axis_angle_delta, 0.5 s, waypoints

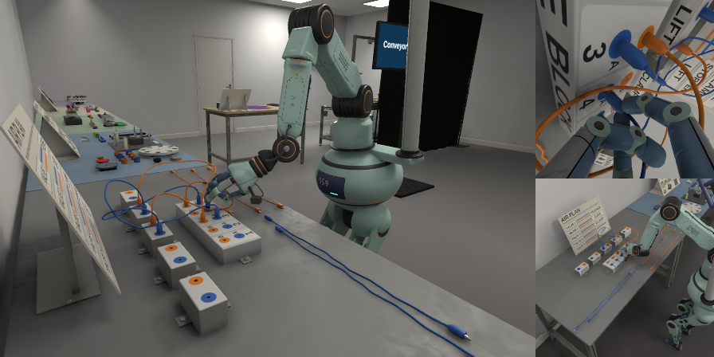R 583 62 72, 77 -35 -54, 51 -18 84, 15, tips 0 28 102, 9 1 142, -9 1 143. Base. Camera 904 837 390, -53 -80 -30, -83 55 1

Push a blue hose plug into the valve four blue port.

position: -0.2 0.0 -2.0; rotation: 0.36 0.93 0.08 0.2; gripper: 2.0; thumb: 0.0 0.0 0.0; index: -2.1 -0.6 -1.4; middle: 2.1 -0.5 -1.4
base: 0.0 0.0 0.0
